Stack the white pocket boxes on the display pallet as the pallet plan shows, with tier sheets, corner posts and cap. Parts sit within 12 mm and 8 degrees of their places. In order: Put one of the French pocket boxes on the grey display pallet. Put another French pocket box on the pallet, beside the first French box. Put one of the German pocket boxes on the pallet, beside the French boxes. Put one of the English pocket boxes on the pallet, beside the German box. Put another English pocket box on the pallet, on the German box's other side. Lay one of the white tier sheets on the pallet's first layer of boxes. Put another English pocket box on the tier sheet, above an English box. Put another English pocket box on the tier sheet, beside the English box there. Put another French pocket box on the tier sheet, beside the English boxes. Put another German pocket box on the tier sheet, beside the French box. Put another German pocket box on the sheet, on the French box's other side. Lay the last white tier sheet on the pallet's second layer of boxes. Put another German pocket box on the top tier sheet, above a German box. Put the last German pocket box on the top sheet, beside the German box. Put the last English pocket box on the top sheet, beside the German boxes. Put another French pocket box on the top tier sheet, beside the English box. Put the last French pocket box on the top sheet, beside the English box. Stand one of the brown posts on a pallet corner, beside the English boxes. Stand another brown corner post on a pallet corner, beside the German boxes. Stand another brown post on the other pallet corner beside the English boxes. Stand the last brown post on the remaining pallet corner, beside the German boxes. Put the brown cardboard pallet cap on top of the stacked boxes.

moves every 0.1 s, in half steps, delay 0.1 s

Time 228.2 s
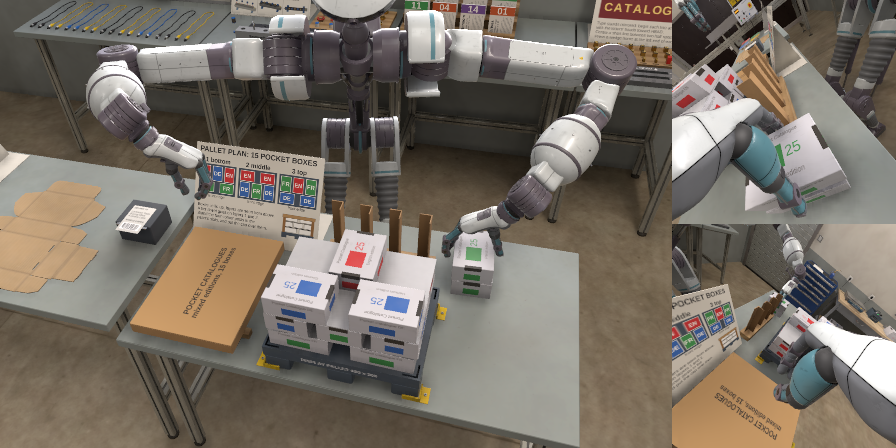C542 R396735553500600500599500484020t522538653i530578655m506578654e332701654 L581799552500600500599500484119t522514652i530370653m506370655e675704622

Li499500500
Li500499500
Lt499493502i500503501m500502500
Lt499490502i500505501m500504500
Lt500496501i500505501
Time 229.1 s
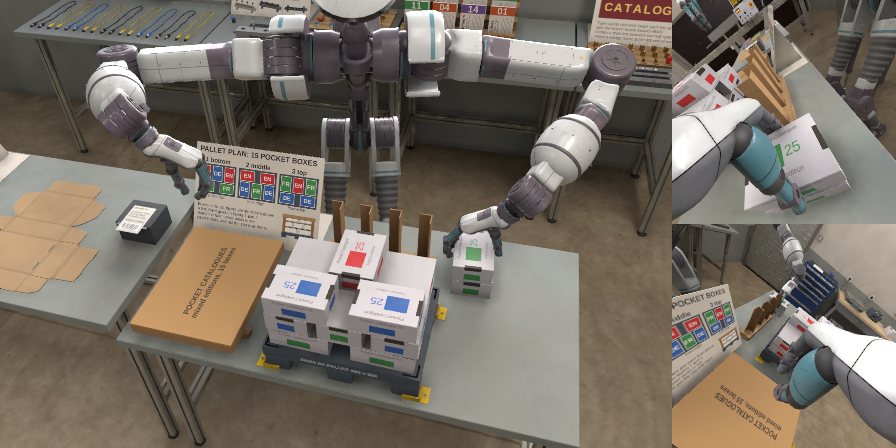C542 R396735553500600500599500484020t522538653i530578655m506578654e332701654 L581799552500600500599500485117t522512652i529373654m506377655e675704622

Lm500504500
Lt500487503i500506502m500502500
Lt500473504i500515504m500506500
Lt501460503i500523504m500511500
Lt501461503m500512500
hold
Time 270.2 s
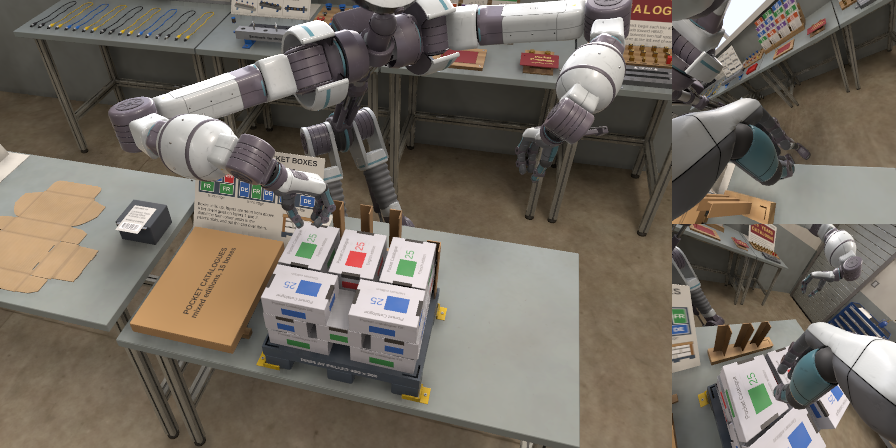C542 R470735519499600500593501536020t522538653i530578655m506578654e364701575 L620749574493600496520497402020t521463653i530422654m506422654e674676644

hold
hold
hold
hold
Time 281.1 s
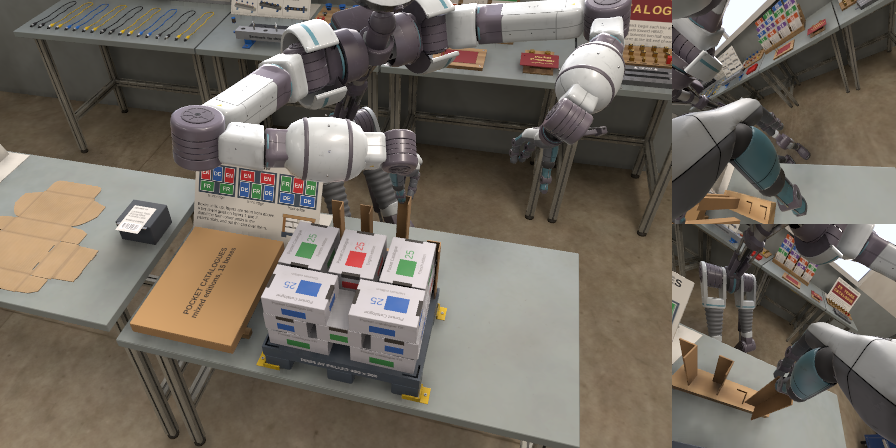C542 R532750555500600500543500590000t523549653i533565655m506568654e416679526 L619749574493600496520497402119t522514652i530370653m506370655e674675643

R611488431498538500500e576480471
R626496449498538500500e588476470
R629500457498538498500e596478473
R617504456498536498500e582480480
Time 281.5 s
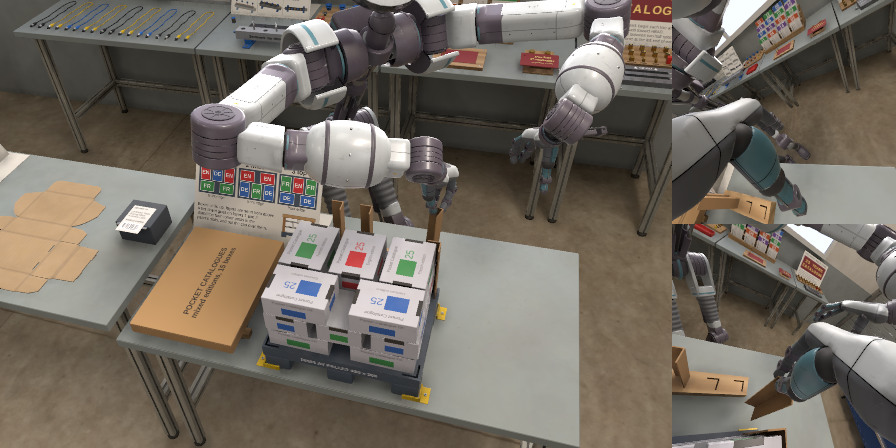C542 R553747539499600501565500576000t523549653i533565655m506568654e430675520 L619748574493600496520497402119t522514652i530370653m506370655e674675643

R598498449496534498500e569478487
R557502430498534498500e532490494
R520498409498534496500e502498500
R488502389498536498500e472500506
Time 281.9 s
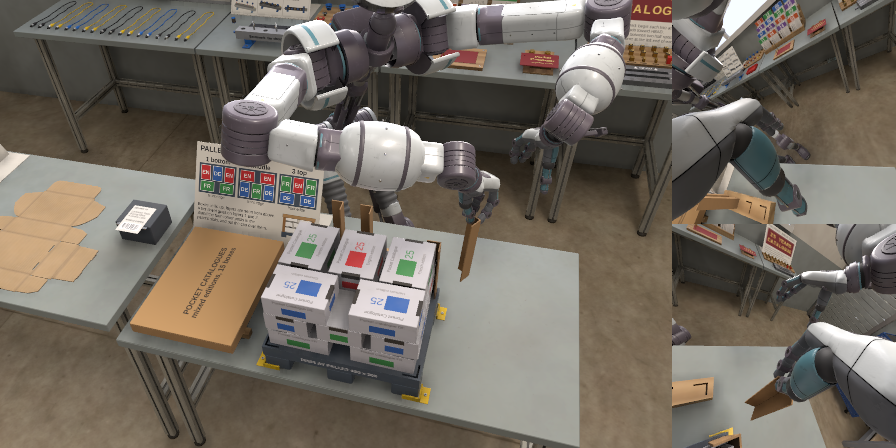C542 R573747528498600501582501558000t523549653i533565655m506568654e445672517 L619749574493600496520497402119t522514652i530370653m506370655e674675643

R471502376496536498500t504532485i495478489m500489494e465502508
R463502367496538498500e465504508
R463500365498538500500e472506506
R463500367498538500500e480504505
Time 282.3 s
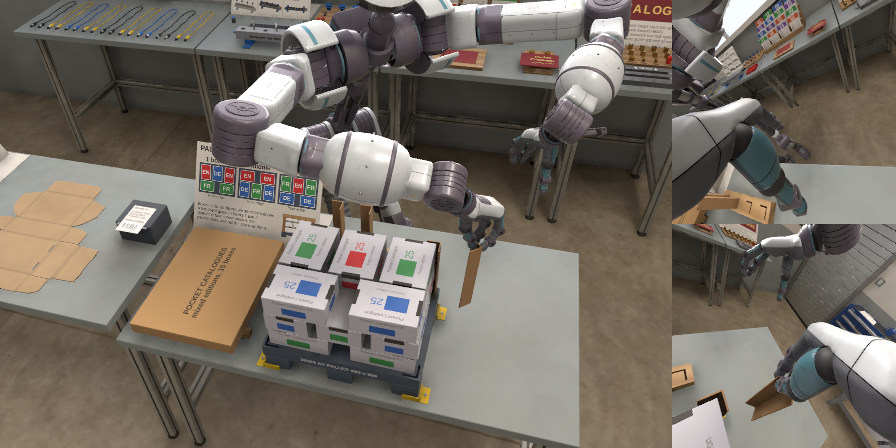C542 R568747504500600501594500535000t523549653i532565655m506567654e439673518 L619749574493600496520497402119t522514652i530370653m506370655e674675643

R463500367498536500500e488502503
R463500367498536500500e496498502
R463502369500538502500
R459508371505538508500
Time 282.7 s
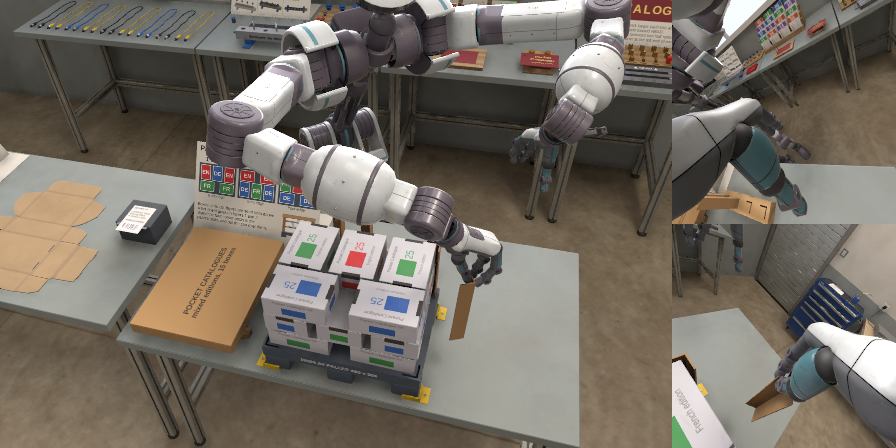C542 R562747480500600501599500513000t522549653i532565655m506567654e437673518 L619749574493600496520497402119t522514652i530370653m506370655e674675643

R453516372515536515500e545508487
R448522376523532520500e567514481
R450524384527530520500e584524480
R458524411525524518500e583526482
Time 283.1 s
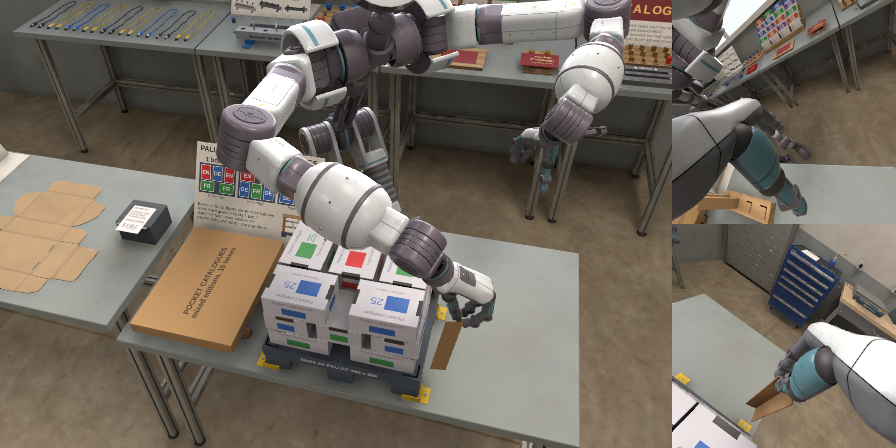C542 R551749451493599513599509485000t522549653i532565655m506567654e445676516 L619748574493600496520497402119t522514652i530370653m506370655e674675643

R470516438517518513500
R484506467509510509500
hold
R500500500
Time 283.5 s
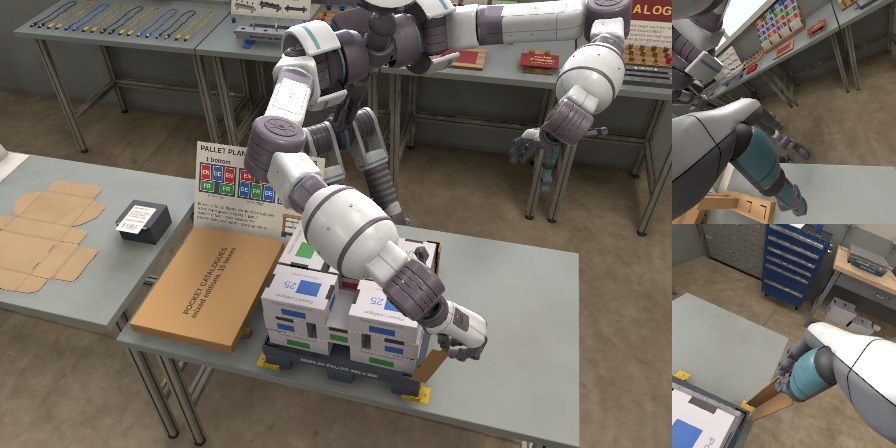C542 R544753438487595529595520474000t522549653i532565655m506567654e458681513 L619749574493600496520497402119t522514652i530370653m506370655e674675643

hold
hold
hold
hold
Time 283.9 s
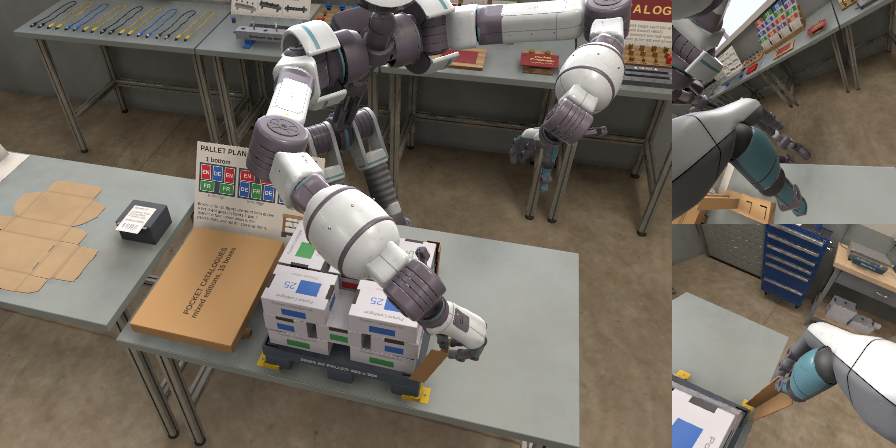C542 R544753438487595529594521474000t522549653i532565655m506567654e459681513 L619749574493600496520497402119t522514652i530370653m506370655e674675643

R500500500
hold
R493504510
R486508523500500498500
R480510531
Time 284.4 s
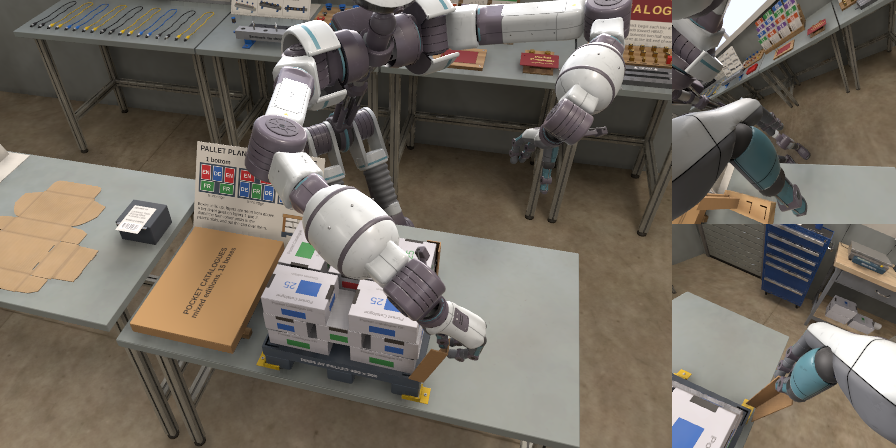C542 R544754439486595528594521474000t522549653i532565655m506567654e458681513 L619749574493600496520497402119t522514652i530370653m506370655e674675643

R480508531
R486508523
R493510512
R500510504e500496500
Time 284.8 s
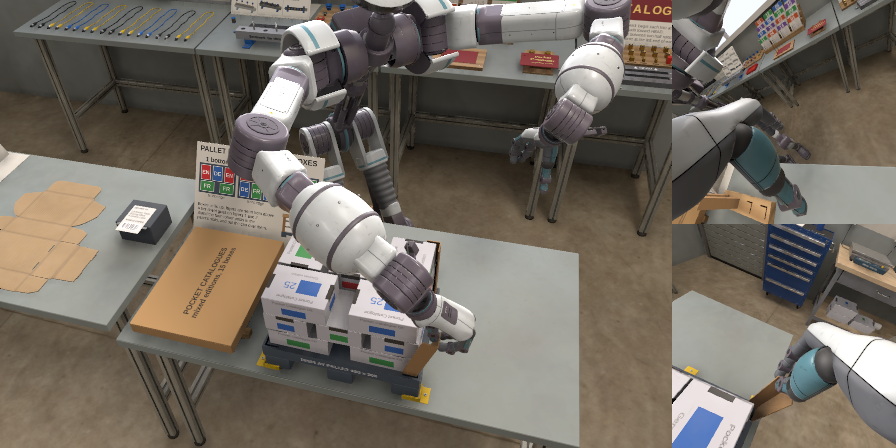C542 R540755444487595528594520474000t522549653i532565655m506567654e449680515 L619748574493600496520497402119t522514652i530370653m506370655e674675643

R502512500
hold
hold
hold
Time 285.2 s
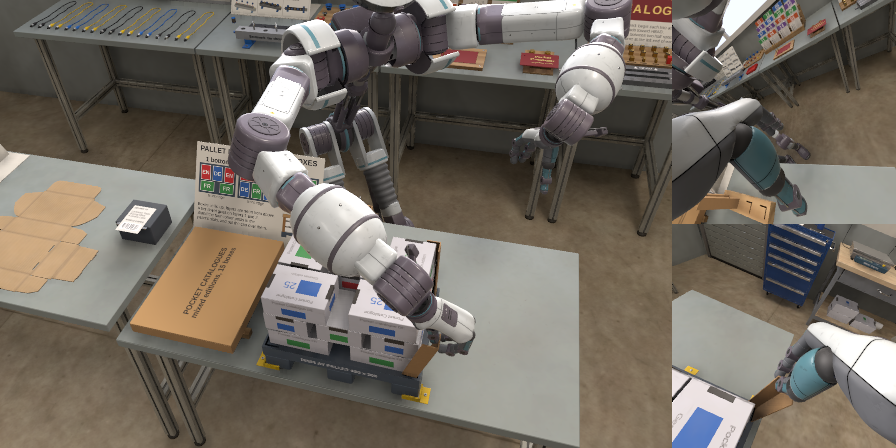C542 R540757444487595528594520474000t522549653i532565655m506567654e449680515 L619749574493600496520497402119t522514652i530370653m506370655e674675643

hold
hold
R500502500
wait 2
R500500502
R500500502498500498500
R500500502494500494500
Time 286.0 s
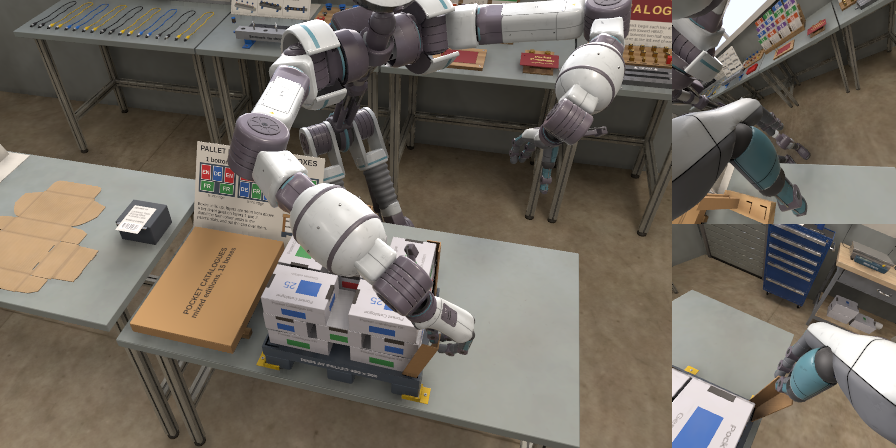C542 R540757445487595528594520474000t522549653i532565655m506567654e449680515 L619749574493600496520497402119t522514652i530370653m506370655e674675643

R498500502491500491500t506532485i497477488
R496500502491500491500
R496500502492500493500
R498500504494500494500i499477489
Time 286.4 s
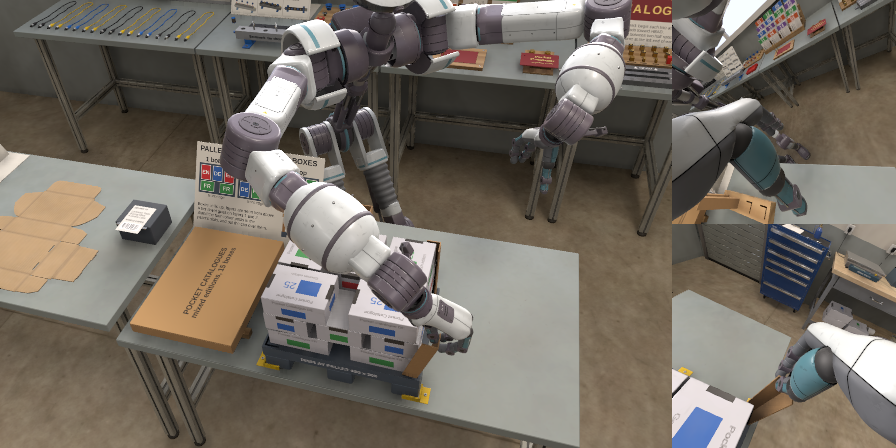C542 R540757445492597523595514473000t522549653i530566655m506567654e444680516 L619749574493600496520497402119t522514652i530370653m506370655e674675643

R493500514492500495500
R486498525490500495500
R480496533486500495500
R477496537482500493500e430482525 Le500500502
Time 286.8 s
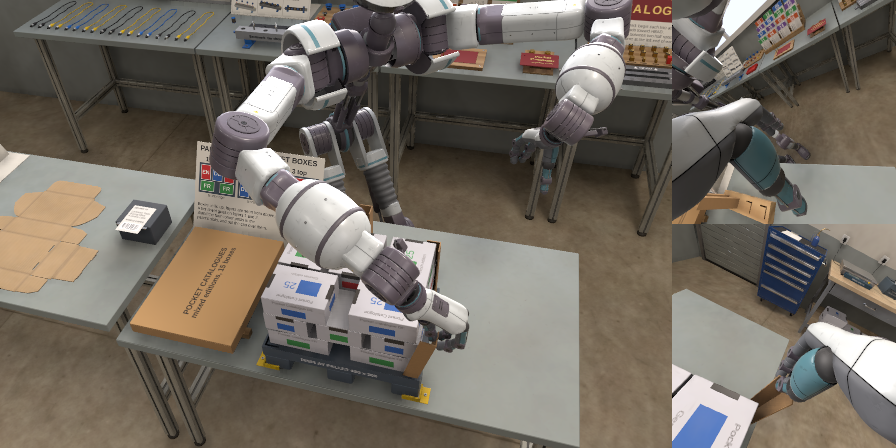C542 R539757447495598519596510473000t522550653i529566655m506567654e437680517 L619749574493600496520497402119t522514652i530370653m506370655e674675643

R479498537484500493500
R484500531488500495500
R491500517492500497500
R495502510
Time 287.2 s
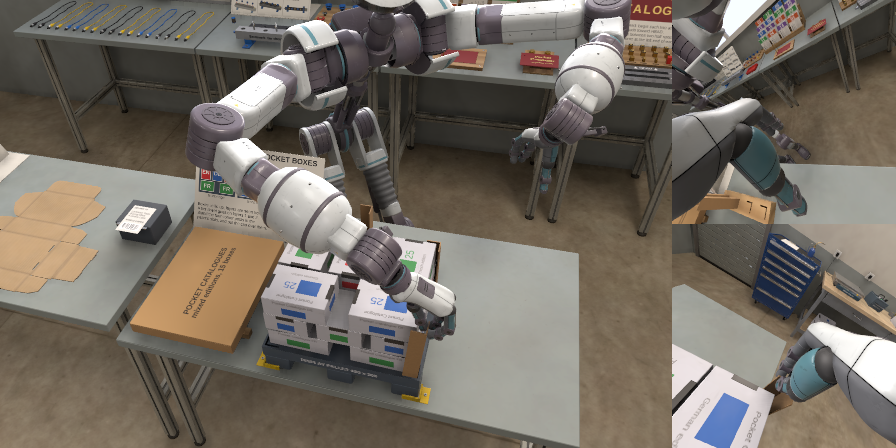C542 R535757454499600508596503472000t522550653i529566655m506567654e424677522 L619748574493600496520497402119t522514652i530370653m506370655e674675643

hold
hold
hold
Rt505530487i499478490
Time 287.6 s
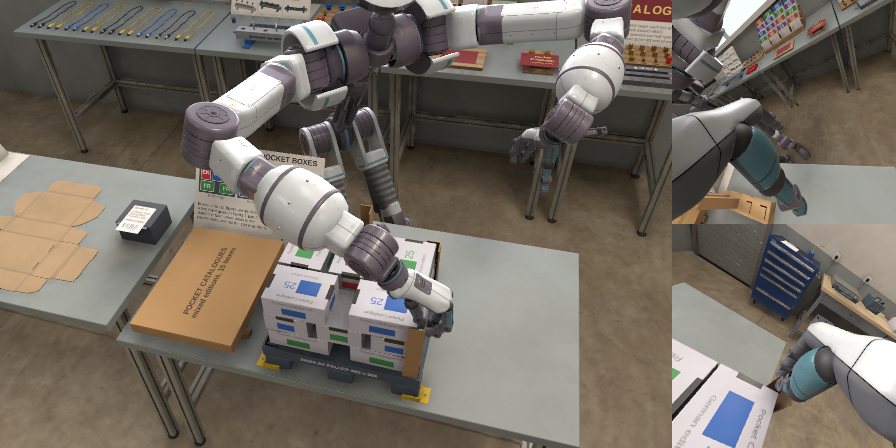C542 R535757455500600506596502472000t522550653i529566655m506567654e422677523 L619749574493600496520497402119t522514652i530370653m506370655e674675643

Rt502515495i500489496m501495498
R502500498t499500500i498500500m500499500
R504500498t499500500i496501500m500501500
Rt500500499i499501499
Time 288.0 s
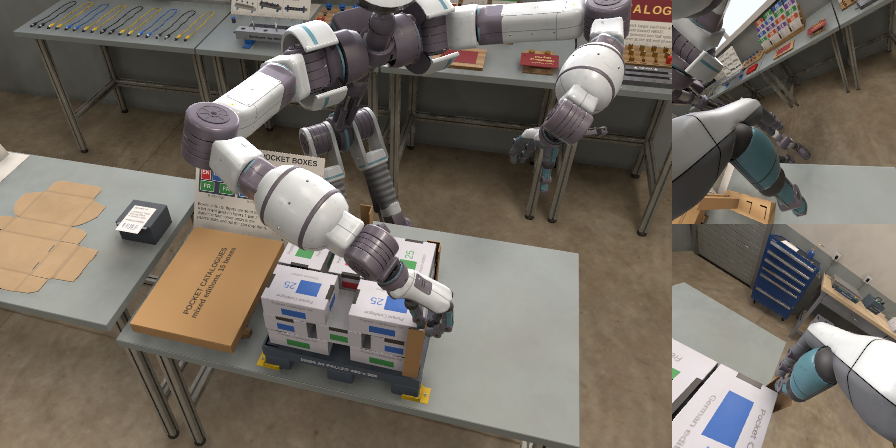C542 R535757455500600506596502472000t523548653i531567655m506568654e423677523 L619749574493600496520497402119t522514652i530370653m506370655e674675643

Rt500500499m500501499
R500498500t500499500i500501500m500502500
R500494500t500495500i499506500m500506500
R500488500t500491500i500510500m500509500
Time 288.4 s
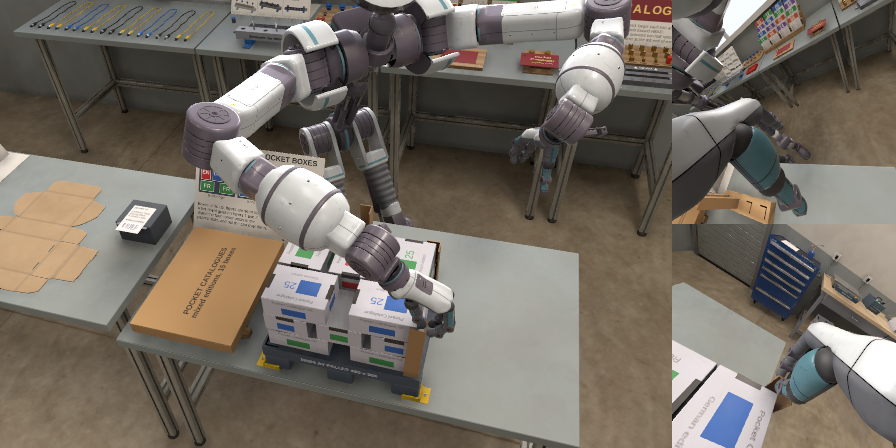C542 R535757455500600506596502472003t522546653i529569655m506570654e423677523 L619749574493600496520497402119t522514652i530370653m506370655e674675643

R498478502m500507500
R496468502t499496500i501504500
R496468502e494486506
R498476500e500482504
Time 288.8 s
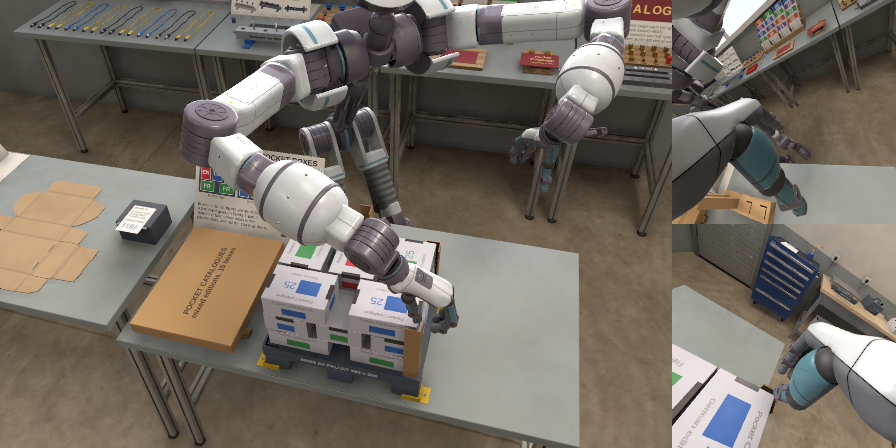C542 R535753455500600506596502472019t522538653i530578655m506578654e422676523 L619749574493600496520497402119t522514652i530370653m506370655e674675643

R500488500e500492502
R500496500500500500500e498498502
hold
hold
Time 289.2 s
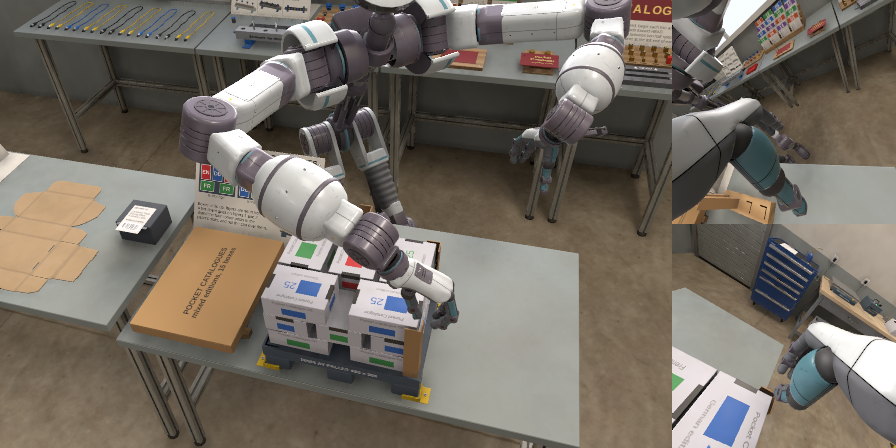C542 R535749455500600506596502472020t521538653i530578655m506578654e422674524 L619749574493600496520497402119t522514652i530370653m506370655e674675643

R500500500
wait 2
B500499499
B499496494
B497491486
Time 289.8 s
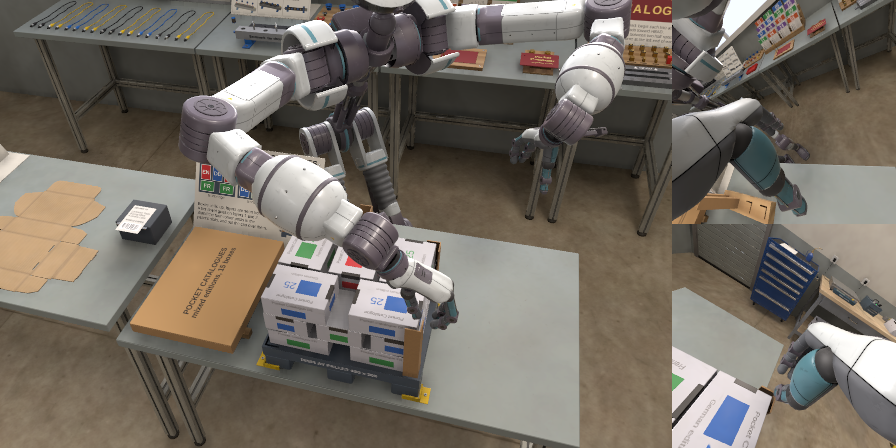C542 R534749455500600506596502472020t521538653i530578655m506578654e422674524 L619749574493600496520497402119t522514652i530370653m506370655e674675643

B494485477
B491479469
B489474461
R494500500 B487470454
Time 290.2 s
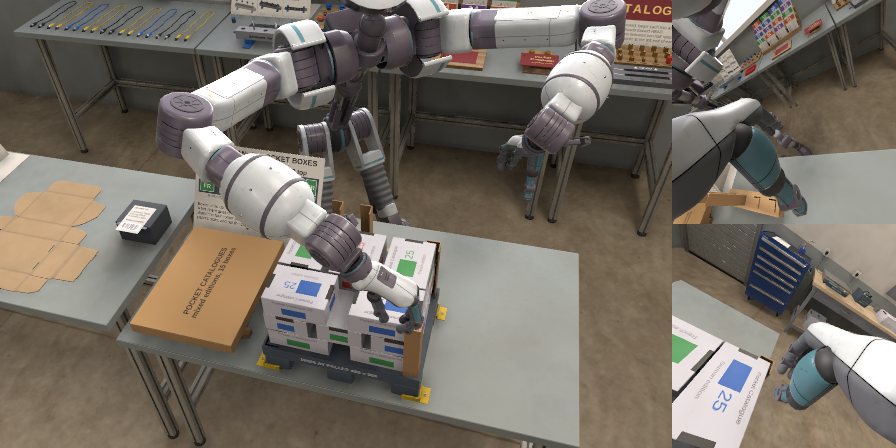C542 R512749453500600506594502465020t521538653i530578655m506578654e408673528 L605749565493600496513497401119t522514652i530370653m506370655e666675633

B486467449
B485465446
B484463444
B483463443
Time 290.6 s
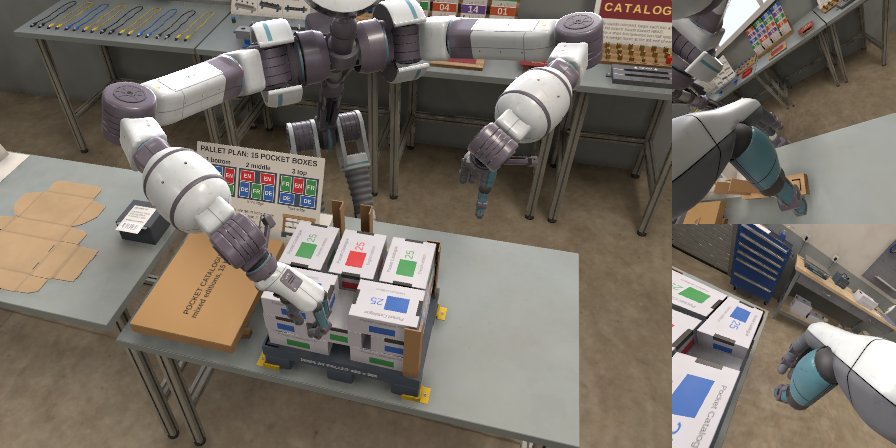C542 R465750454501600506587502452020t521538653i530578655m506578654e374674543 L573749551492600498498498400119t522514652i530370653m506370655e645675610

B483463443
B484464445
B486466448
B487470453
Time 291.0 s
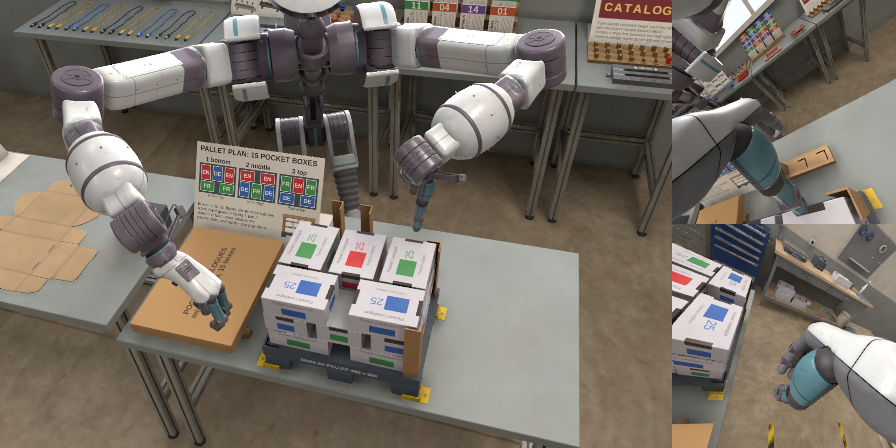C542 R413749463503600506579501438020t521538653i530578655m506578654e338674565 L536748542492600499482498402119t522514652i530370653m506370655e616675588

B489474459
B491479467
B493484475
B496489484
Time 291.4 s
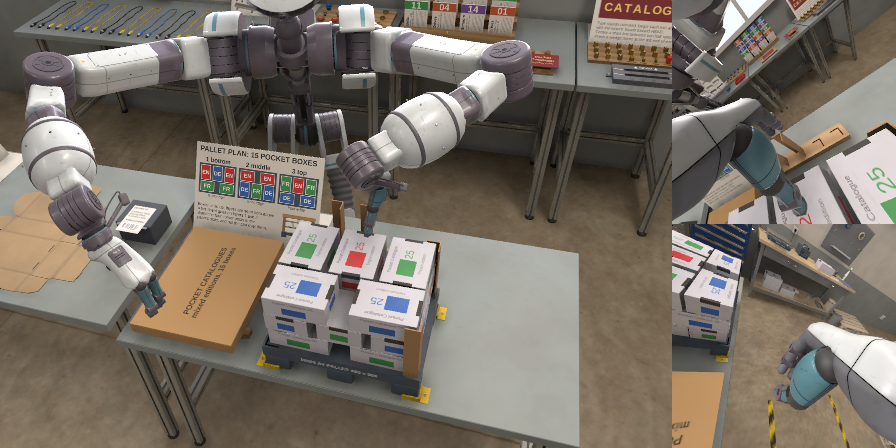C542 R382750473503600505572501431020t521538653i530578655m506578654e315674586 L512748539493600500473498404119t522514652i530370653m506370655e593675574

B498495492
hold
hold
hold
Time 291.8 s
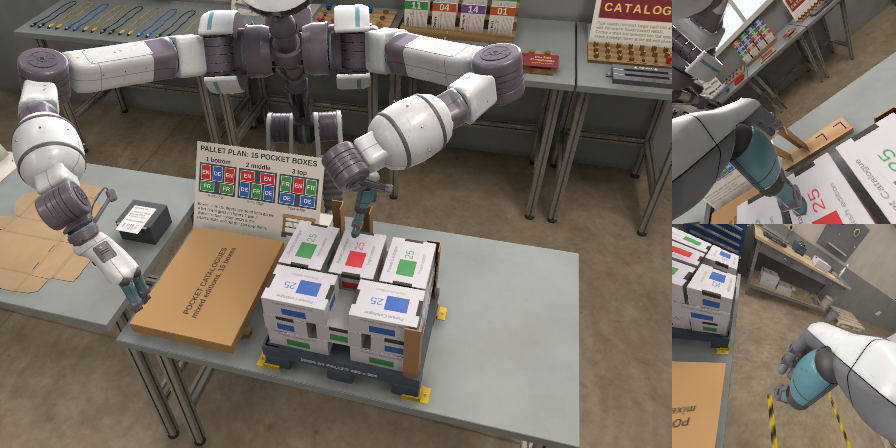C542 R374750476503600505570501428020t521538653i530578655m506578654e309674591 L505749538492600500470498405119t522514652i530370653m506370655e587675572

hold
hold
hold
hold
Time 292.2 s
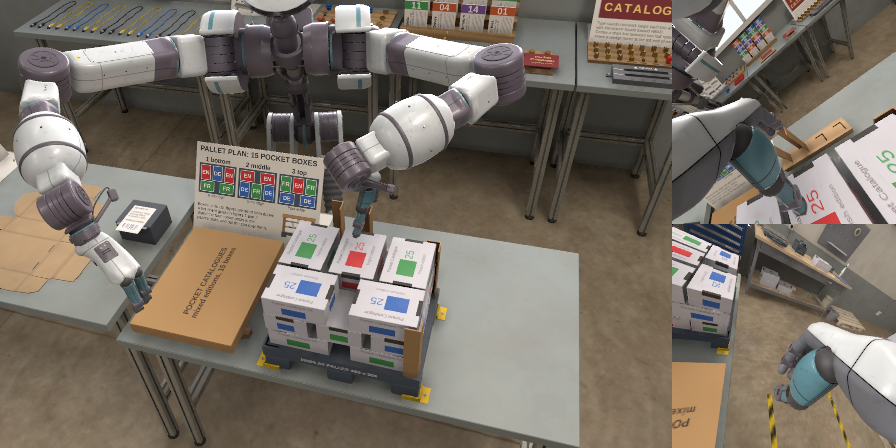C542 R374749476503600505570502428020t521538653i530578655m506578654e309674591 L505749538492600500470497405119t522514652i530370653m506370655e587675572

hold
hold
R502500502 L500500500500498500500
R517500513500498500500 L504498500500490500500
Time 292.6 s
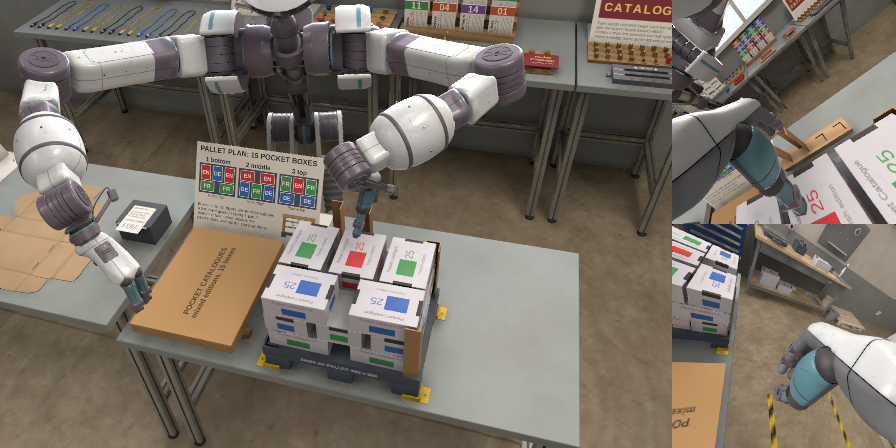C542 R374749476503600505570502428020t521538653i530578655m506578654e309674591 L506749538492600500470497405119t522514652i530370653m506370655e587675572

R536500527500496500500 L512496501500482500500
R567500545500492500500e497488508 L522494502500468500500
R588500560498490500500e502476506 L528494502500456500500
R603500571498490502500 L532494502500448498500
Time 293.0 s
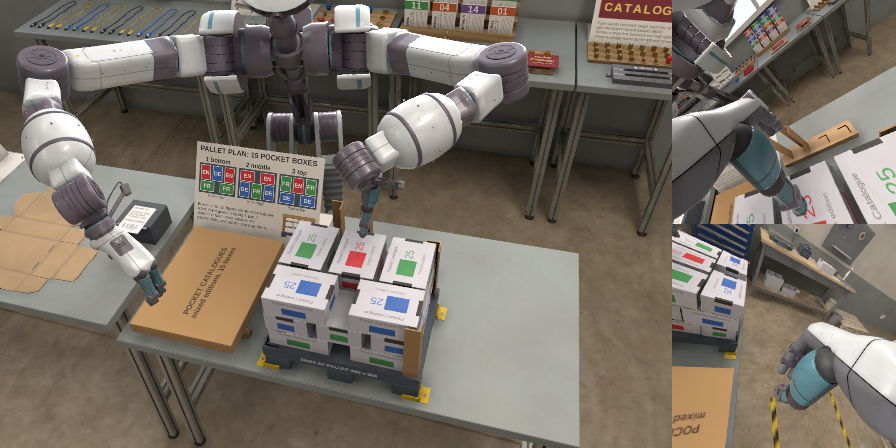C542 R383750482503600505572501431020t521538653i530578655m506578654e309673592 L508748538493600498486497401119t522514652i530370653m506370655e590676575

R607498576500490500500 L532494502502446498500e543504545
R609500576500488500500 L532492500502446500500e543500549
R607502576500488500500e509500489 L530492498500446500500
R607502576500488500500e513500483 L532492500500446500500
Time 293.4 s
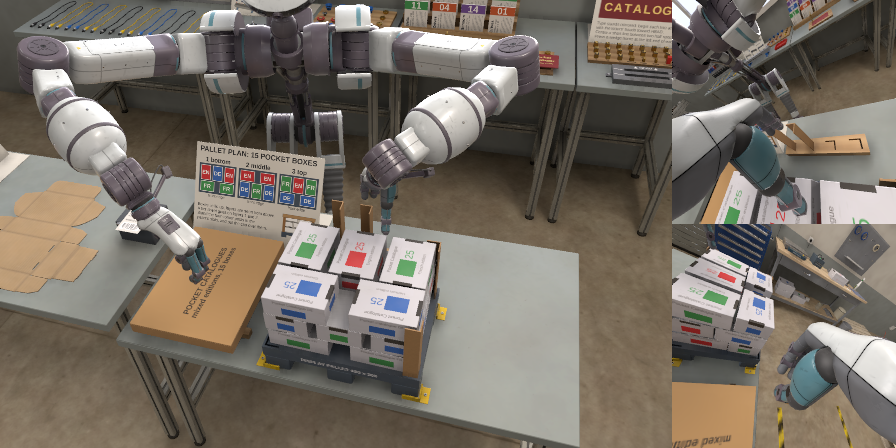C542 R405750498501600504578501437020t521538653i530578655m506578654e310667592 L515746538495600497524498403119t522514652i530370653m506370655e599676583

R607500574500488498500e522490477 L532490500500446500500
R609500576500488498500e532476472 L534492502502446500500
R609500576500488500500e538470469 L534492502502446500500
R609498576500488500500e545466465 L532492500500448500500
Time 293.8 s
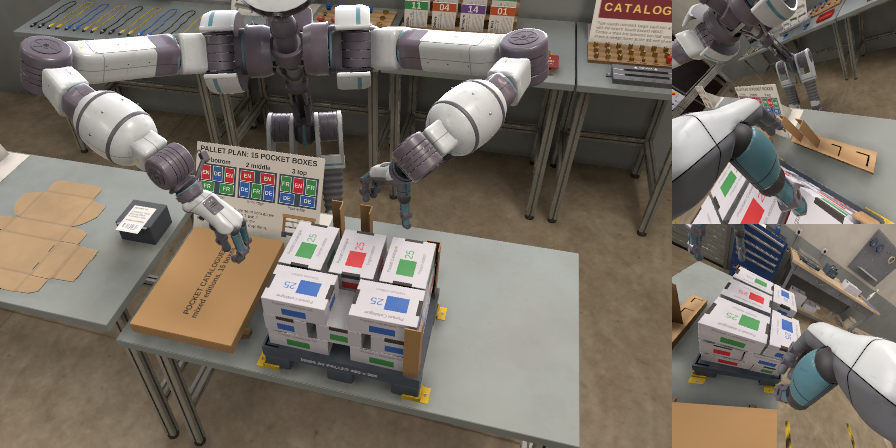C542 R427750513501600503582501443020t521538653i530578655m506578654e314664588 L521745539497600496559498420119t522514652i530370653m506370655e607677595

R607502576500488500500e551466461 L532492500500448500500
R607502576500488500500e559466458 L532492500500446502500
R607500574500488498500e565466456 L532492500502446502500
R609500576500488498500e571468455 L532492502502446500500
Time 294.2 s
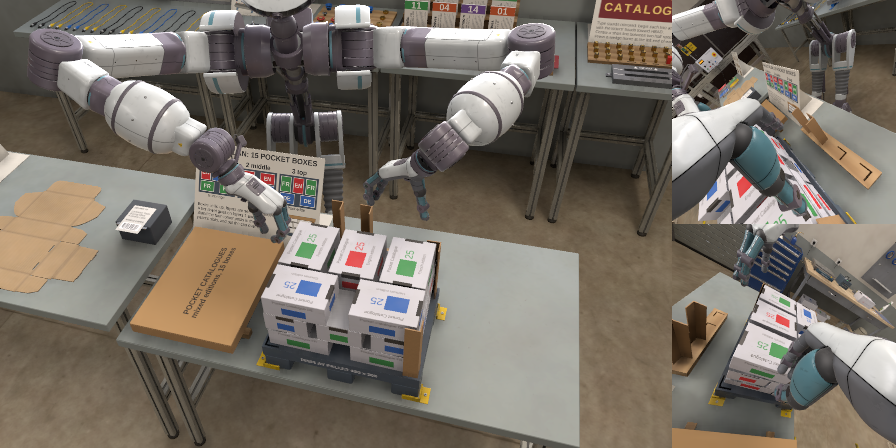C542 R449750528500600503587501450020t521538653i530578655m506578654e325657580 L527743539499600496585498448119t522514652i530370653m506370655e615680607

R609500576500488500500e575468453 L532492500500446500500
R607504578500488500500e586480450 L532494500500446500500
R607506576498486500500e588484450 L534492500500446502500
R605518575498488498500e594498448 L534492502500446502500
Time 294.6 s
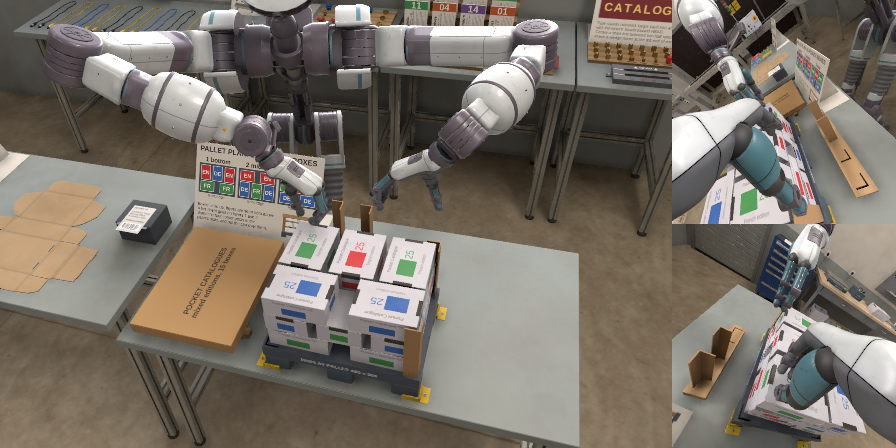C542 R471750544499600502591501458020t521538653i530578655m506578654e341650570 L534742539501600497599498484119t522514652i530370653m506370655e621683621

R605526573500488498500e600512445 L532490500500446502500
R603536573500488500500e600526443 L532492500500446500500
R601540571500488498500e604536445 L530492500500446500500
R595548569498490498500 L532494502500446502500
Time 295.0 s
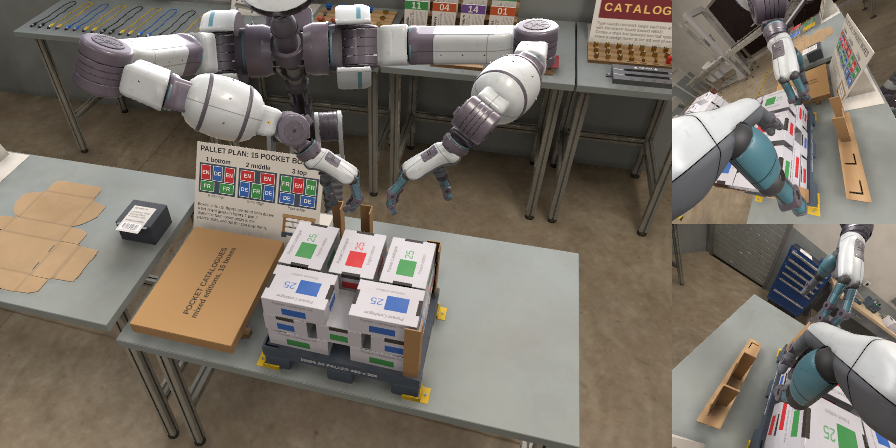C542 R492756558499600501594501466020t521538653i530578655m506578654e362651559 L541740539502600499597499523119t522514652i530370653m506370655e626688634

R586548562498490498500 L532490500500448502500
R565548547 L532492502500448500500
R540542527500496498500 L532492500498446500500
R517528511e521528487 L530492502498446500500
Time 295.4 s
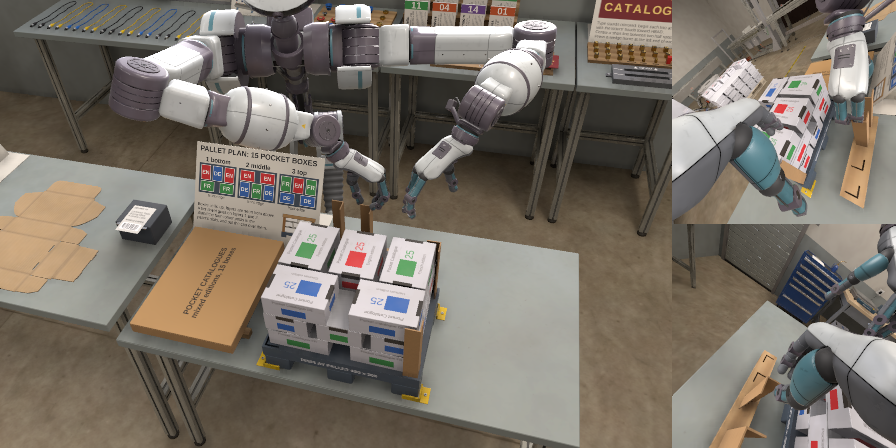C542 R508765569499600501596501471020t521538653i530578655m506578654e381662550 L547739539501600500582499557119t522514652i530370653m506370655e628694645

L530492502500446502500
L530490502500446502500
L532494502500446500500e502524530
R500502500 L530492500500450500500
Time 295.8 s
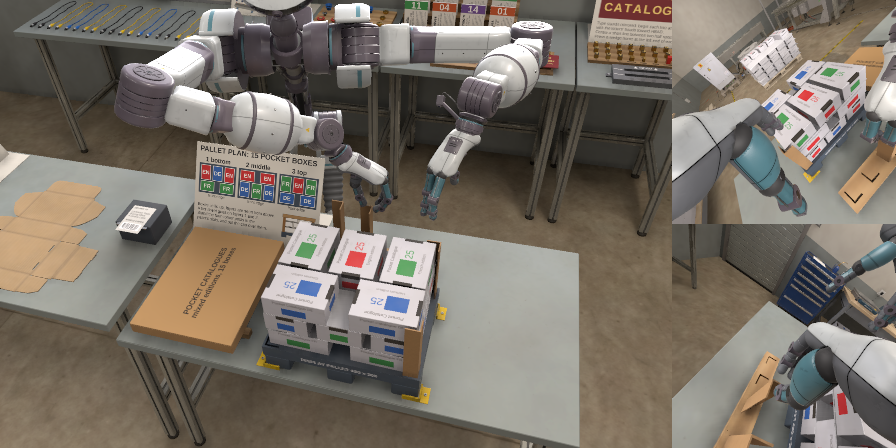C542 R510768570500600501596500471020t521538653i530578655m506578654e384665548 L554737539500600500554500584119t522514652i530370653m506370655e629698654

L528492500500454500500
L520492499498464500500
L514498501498476498500
L506500500500488498500
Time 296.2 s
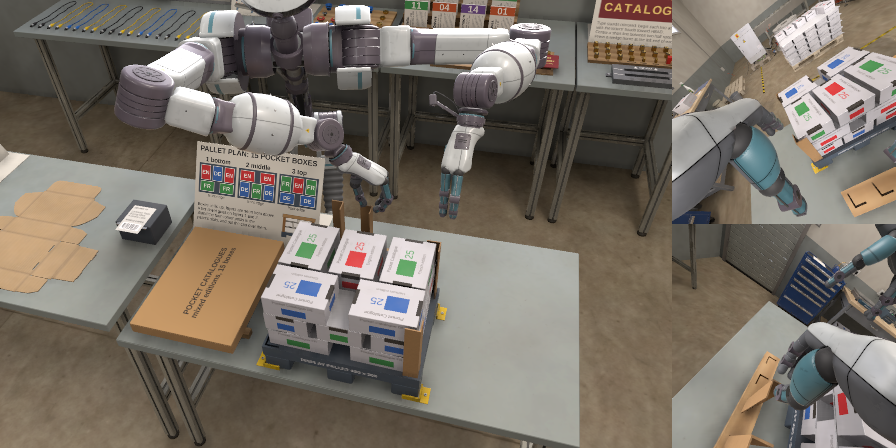C542 R510768570500600501596500471020t521538653i530578655m506578654e384666548 L559736539499600500526500596119t522514652i530370653m506370655e629701658

L502500500
hold
hold
hold
hold
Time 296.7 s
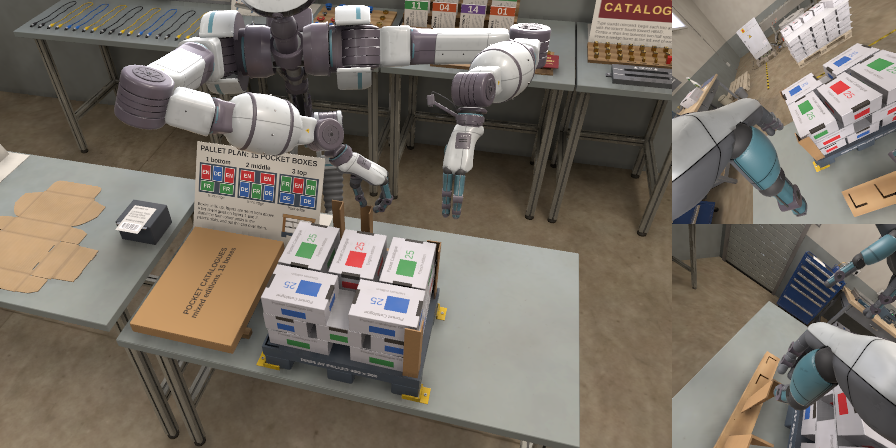C542 R510768570500600501596500471020t521538653i530578655m506578654e384666548 L559735539500600500523500597119t522514652i530370653m506370655e629701658

hold
R502500500 L502502502
hold
hold
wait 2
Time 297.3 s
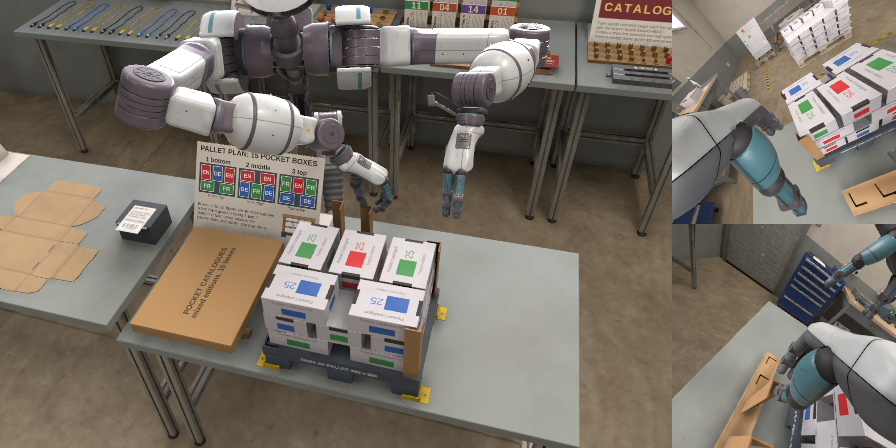C542 R510768570500600501596500471020t521538653i530578655m506578654e384666548 L560736540500600500523500597119t522514652i530370653m506370655e629701658

hold
R500512498498500500500
R500524496
R500528498
R500524498
R500514500
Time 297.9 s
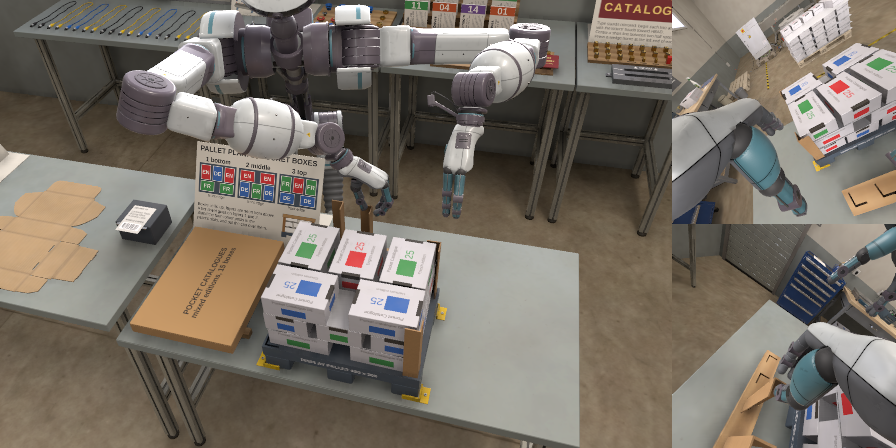C542 R510771570500600500596500472020t521538653i530578655m506578654e384670547 L560736540500600500523500597119t522514652i530370653m506370655e629701658

hold
hold
hold
Rt500503500i500496500m500497500
Rt500504500i500495500m500496500
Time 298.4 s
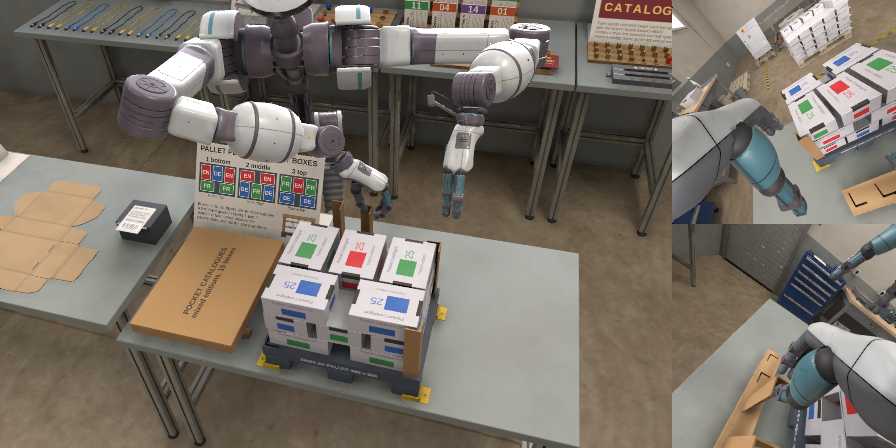C542 R510773570500600500596500471020t521538653i530578655m506578654e384671546 L559736540500600500523500597119t522514652i530370653m506370655e629701658

Rt500504500i500495500m500496500
Rt500504500i500495500m500496500
Rt500503500i500495500m500496500
Rt500503500i500495500m500496500
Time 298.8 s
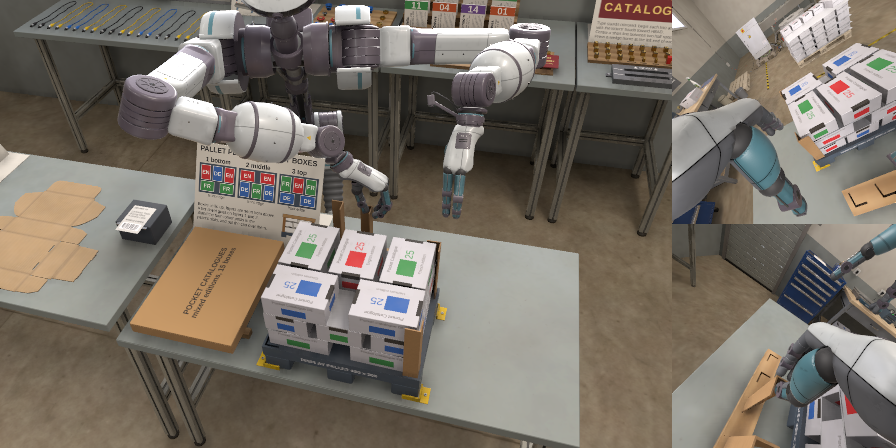C542 R510773570500600500596500471010t521543653i530572655m506573654e384671546 L559736539500600500523500597119t522514652i530370653m506370655e629701658

Rt500504500i500494500m500496500
Rm500496500
Rt500499500i500499499m500495500
Rt501506498i499494498m500499499
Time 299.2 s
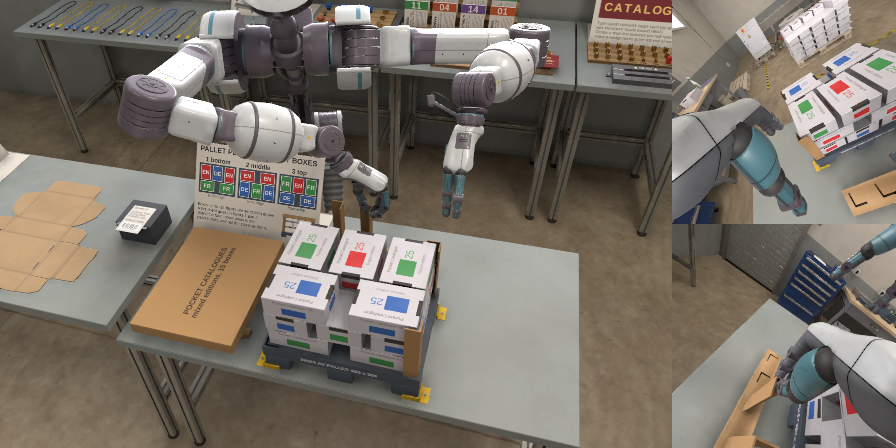C542 R510773570500600500596500471001t521546653i530567655m506568654e384671546 L559736540500600500523500597119t522514652i530370653m506370655e629701658

Rt502519493i499487495m500496497
Rt504531487i499480491m501493496
Rt504532486i499479490m501491496
hold
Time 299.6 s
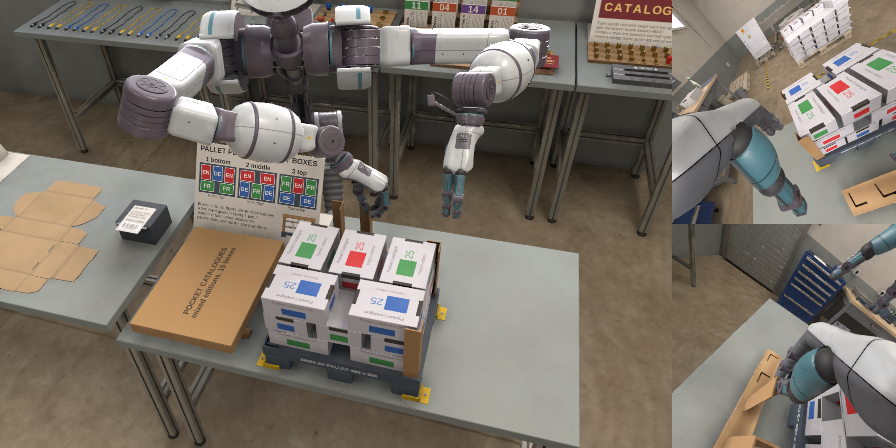C542 R510773570500600500596500471000t522548652i531564654m506567653e384672546 L559736539500600500523500597119t522514652i530370653m506370655e629701658

Ri498479490
hold
hold
R500480500e504474506
R498456500e503448514
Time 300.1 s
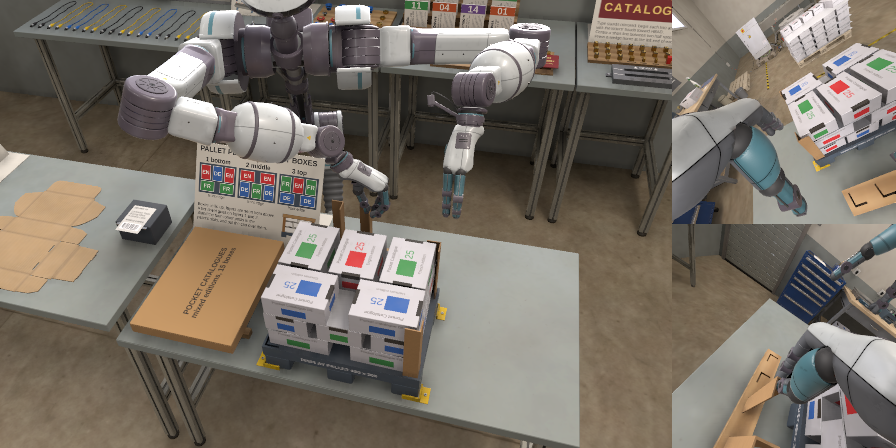C542 R510773570500600500596500471000t521548652i528565654m506566654e384672546 L559736540500600500523500597119t522514652i530370653m506370655e629701658

R496426498500498502500e491422521
R492414497500492502500e484410531 Le498504502
R483418489500482500500e475406538
R469444486500474500500e469418540
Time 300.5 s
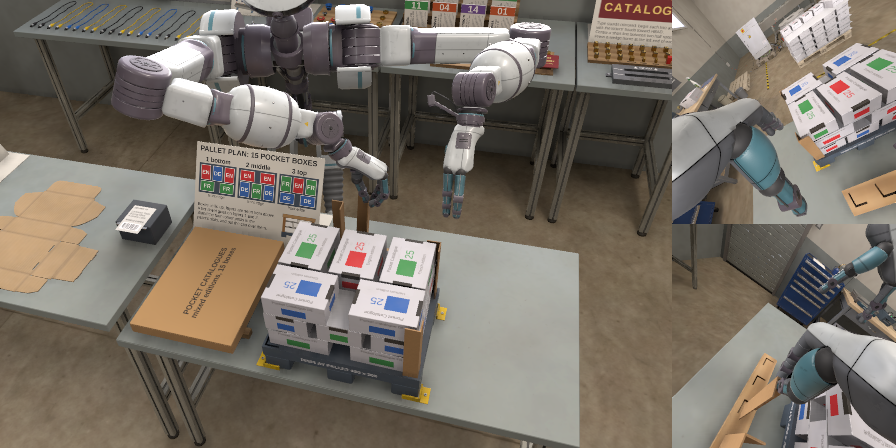C542 R509760569500600500596500473000t520548652i528565654m506566654e383658551 L560735539500600500523500597119t522514652i530370653m506370655e629700659

R461462477500468500500e467432538
R460476473500466500500e453484519 L498498498
R458484473502464500500e428552497
R452484473502460500500e409610484
